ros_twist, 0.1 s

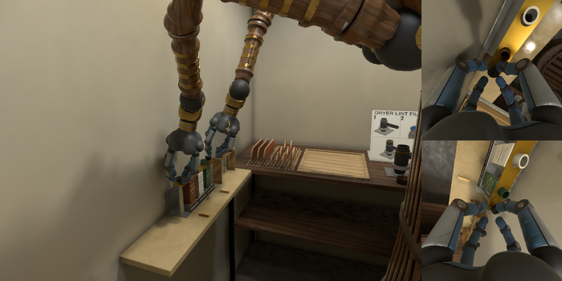R 682 -121 178, 40 3 -92, 86 -36 36, 34, tips 0 -27 179, 27 0 179, 0 27 179, -27 0 179. L 711 130 160, 24 0 -97, -27 -96 -7, 34, tips 0 27 179, 27 0 179, 0 -26 179, -27 0 179. Base. Camera 201 961 552, 40 -88 -27, -91 -41 -4

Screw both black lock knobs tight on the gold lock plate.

right_twist: {linear: {x: 0.000, y: -0.001, z: -0.008}, angular: {x: -0.44, y: 0.17, z: 1.09}}
right_gripper: {position: 0.034}
right_thumb: {thumb_x: 0.000, thumb_y: 0.000, thumb_z: 0.000}
right_index: {index_x: 0.000, index_y: 0.000, index_z: 0.000}
right_middle: {middle_x: 0.000, middle_y: 0.000, middle_z: 0.000}
right_ring: {ring_x: 0.000, ring_y: 0.000, ring_z: 0.000}
left_twist: {linear: {x: 0.000, y: 0.000, z: 0.000}, angular: {x: 0.00, y: 0.00, z: 0.00}}
left_gripper: {position: 0.033}
left_thumb: {thumb_x: 0.000, thumb_y: 0.000, thumb_z: 0.000}
left_index: {index_x: 0.000, index_y: 0.000, index_z: 0.000}
left_middle: {middle_x: 0.000, middle_y: 0.000, middle_z: 0.000}
left_ring: {ring_x: 0.000, ring_y: 0.000, ring_z: 0.000}
cmd_vel: {linear: {x: 0.000, y: 0.000}, angular: {z: 0.00}}
